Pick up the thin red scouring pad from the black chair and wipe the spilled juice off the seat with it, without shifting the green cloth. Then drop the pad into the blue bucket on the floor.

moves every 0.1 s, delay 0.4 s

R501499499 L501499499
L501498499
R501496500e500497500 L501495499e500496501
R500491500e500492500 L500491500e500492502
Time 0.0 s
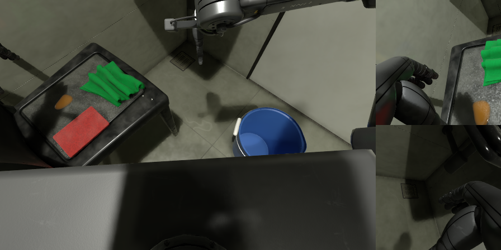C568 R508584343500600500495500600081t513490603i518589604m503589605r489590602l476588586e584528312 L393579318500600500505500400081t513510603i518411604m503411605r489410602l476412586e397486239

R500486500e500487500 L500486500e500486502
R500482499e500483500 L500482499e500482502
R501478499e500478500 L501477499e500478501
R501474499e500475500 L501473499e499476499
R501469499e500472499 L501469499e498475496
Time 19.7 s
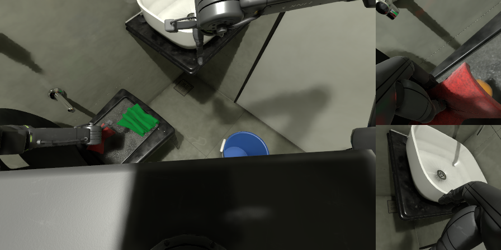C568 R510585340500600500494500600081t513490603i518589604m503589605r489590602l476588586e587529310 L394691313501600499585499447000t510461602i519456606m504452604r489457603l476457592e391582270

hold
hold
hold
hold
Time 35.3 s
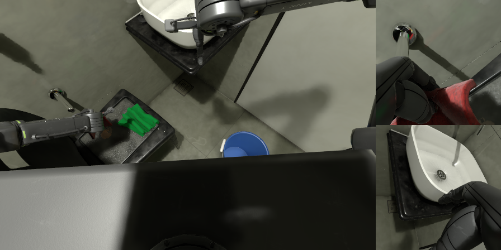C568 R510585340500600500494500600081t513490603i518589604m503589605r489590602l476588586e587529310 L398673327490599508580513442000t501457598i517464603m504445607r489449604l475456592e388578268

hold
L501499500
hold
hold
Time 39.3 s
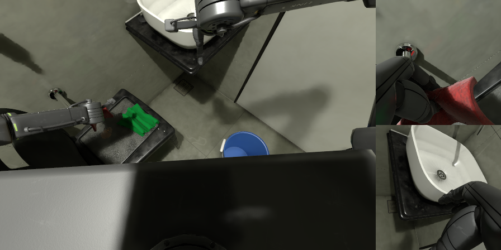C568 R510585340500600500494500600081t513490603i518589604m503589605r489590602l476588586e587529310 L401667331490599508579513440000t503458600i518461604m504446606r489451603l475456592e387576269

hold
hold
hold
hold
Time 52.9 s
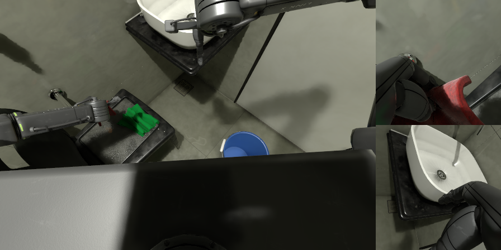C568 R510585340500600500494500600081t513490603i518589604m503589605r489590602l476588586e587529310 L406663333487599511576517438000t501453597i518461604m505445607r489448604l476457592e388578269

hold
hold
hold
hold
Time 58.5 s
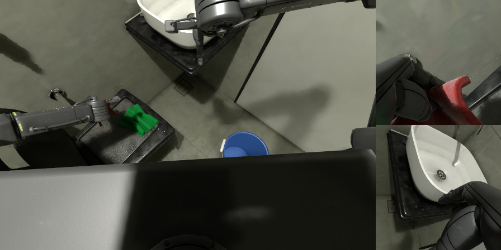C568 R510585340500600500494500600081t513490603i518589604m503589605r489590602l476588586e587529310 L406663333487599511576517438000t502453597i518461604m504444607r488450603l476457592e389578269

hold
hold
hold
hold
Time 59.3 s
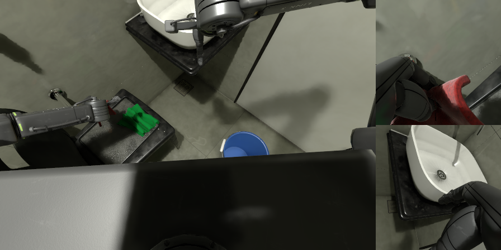C568 R510585340500600500494500600081t513490603i518589604m503589605r489590602l476588586e587529310 L406663333487599511576517438000t502453597i518461604m504444607r488449603l476457592e388578269

hold
hold
hold
hold
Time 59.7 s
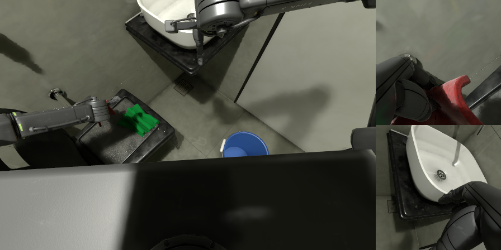C568 R510585340500600500494500600081t513490603i518589604m503589605r489590602l476588586e587529310 L406663333487599511576517438000t502453597i518461604m504444607r488449603l476457592e388578269

hold
hold
hold
hold
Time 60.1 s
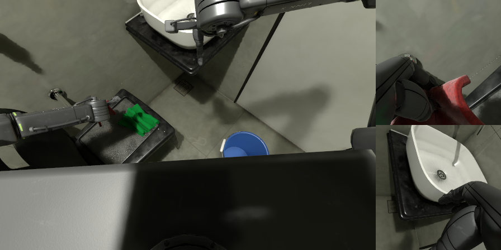C568 R510585340500600500494500600081t513490603i518589604m503589605r489590602l476588586e587529310 L406663333487599511576517438000t502453597i518461604m504444607r488449603l476457592e388578269

hold
hold
hold
hold
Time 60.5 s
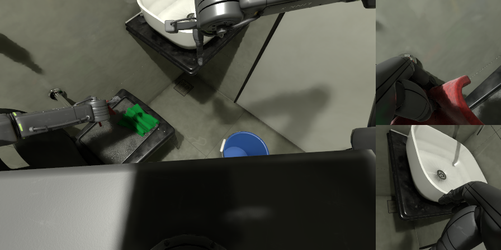C568 R510585340500600500494500600081t513490603i518589604m503589605r489590602l476588586e587529310 L406663333487599511576517438000t502453597i518461604m504444607r488449603l476457592e388578269

hold
hold
hold
hold
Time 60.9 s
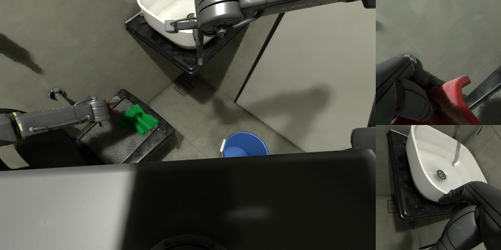C568 R510585340500600500494500600081t513490603i518589604m503589605r489590602l476588586e587529310 L406663333487599511576517438000t502453597i518461604m504444607r488449603l476457592e388578269

hold
hold
hold
hold
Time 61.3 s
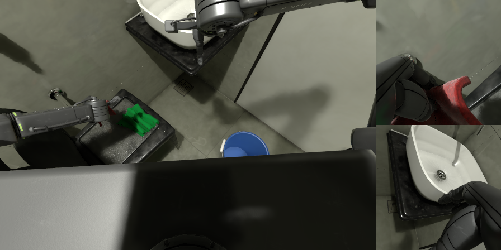C568 R510585340500600500494500600081t513490603i518589604m503589605r489590602l476588586e587529310 L406663333487599511576517438000t502453597i518461604m504444607r488449603l476457592e388578269

hold
hold
hold
hold
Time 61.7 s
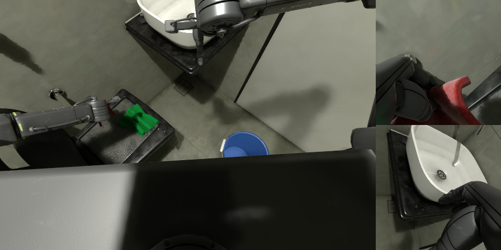C568 R510585340500600500494500600081t513490603i518589604m503589605r489590602l476588586e587529310 L406663333487599511576517438000t502453597i518461604m504444607r488449603l476457592e388578269

hold
hold
hold
hold
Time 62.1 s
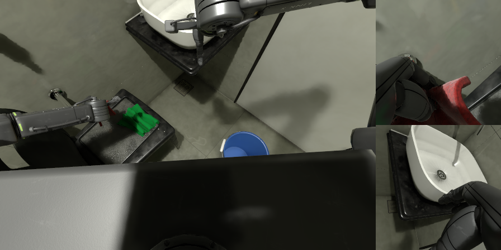C568 R510585340500600500494500600081t513490603i518589604m503589605r489590602l476588586e587529310 L406663333487599511576517438000t502453597i518461604m504444607r488450603l476457592e389578269

hold
hold
hold
hold
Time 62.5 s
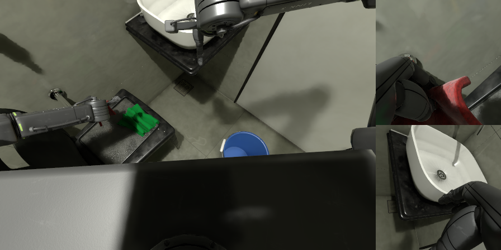C568 R510585340500600500494500600081t513490603i518589604m503589605r489590602l476588586e587529310 L406663333487599511576517438000t502453597i518461604m504444607r488450603l476457592e389578269

hold
hold
hold
hold
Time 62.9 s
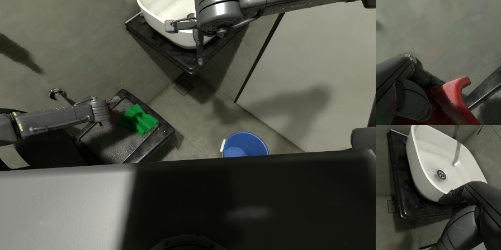C568 R510585340500600500494500600081t513490603i518589604m503589605r489590602l476588586e587529310 L406663333487599511576517438000t502453597i518461604m504444607r488450603l476457592e389578269

hold
hold
hold
hold
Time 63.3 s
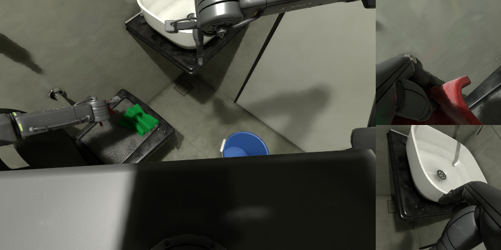C568 R510585340500600500494500600081t513490603i518589604m503589605r489590602l476588586e587529310 L406663333487599511576517438000t502452597i518461604m504444607r488450603l476457592e389578269

hold
hold
hold
hold
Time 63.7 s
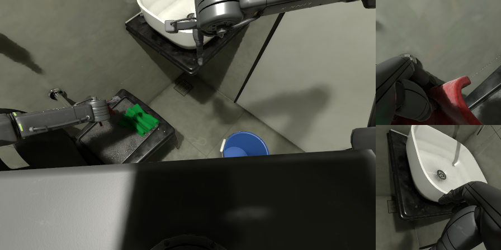C568 R510585340500600500494500600081t513490603i518589604m503589605r489590602l476588586e587529310 L406663333487599511576517438000t503452597i518461604m504444607r488451603l476457592e389578269

hold
hold
hold
hold
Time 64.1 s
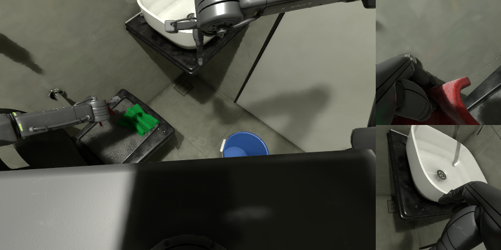C568 R510585340500600500494500600081t513490603i518589604m503589605r489590602l476588586e587529310 L406663333487599511576517438000t503452597i518461604m504444607r488451603l476457592e389578269

hold
hold
hold
hold
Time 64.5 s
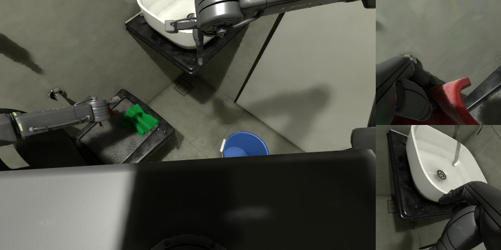C568 R510585340500600500494500600081t513490603i518589604m503589605r489590602l476588586e587529310 L406663333487599511576517438000t503452597i518461604m504444607r488451602l476457592e389578269

hold
hold
hold
hold
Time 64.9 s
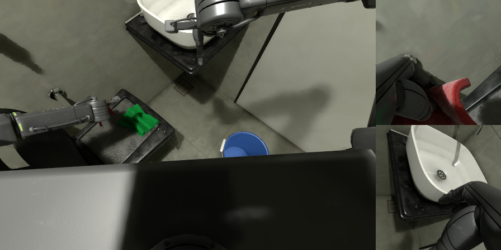C568 R510585340500600500494500600081t513490603i518589604m503589605r489590602l476588586e587529310 L406663333487599511576517438000t503451596i518461604m504444607r489452602l476457592e389578269

hold
Lt514482489
hold
hold
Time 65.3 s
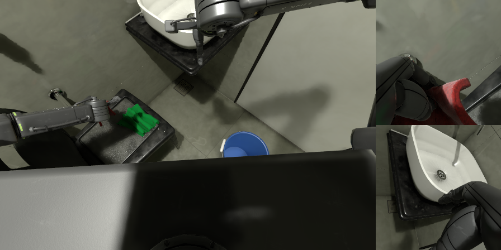C568 R510585340500600500494500600081t513490603i518589604m503589605r489590602l476588586e587529310 L406663333487599511576517438000t503451596i518461604m504444607r489452602l476457592e389578269

hold
hold
hold
hold
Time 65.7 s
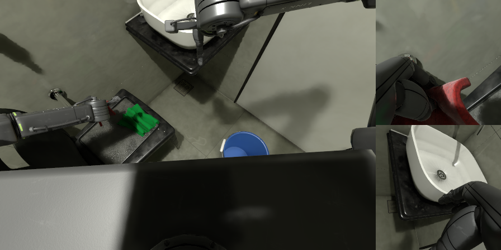C568 R510585340500600500494500600081t513490603i518589604m503589605r489590602l476588586e587529310 L406663333487599511576517438000t503451596i518461604m504444607r489451602l476457592e389578269

hold
hold
hold
hold
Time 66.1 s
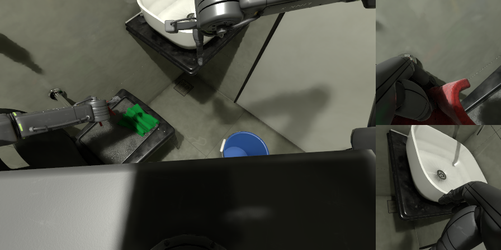C568 R510585340500600500494500600081t513490603i518589604m503589605r489590602l476588586e587529310 L406663333487599511576517438000t503451596i518461604m504444607r489451602l476457592e389578269

hold
hold
hold
hold
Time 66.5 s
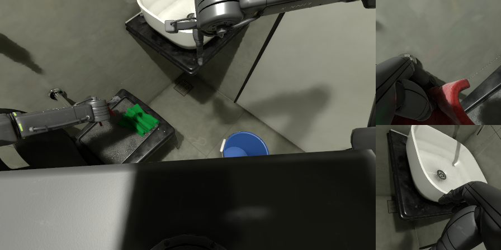C568 R510585340500600500494500600081t513490603i518589604m503589605r489590602l476588586e587529310 L406663333487599511576517438000t503451596i518461604m504444607r488451602l476457592e389578269

hold
hold
hold
hold
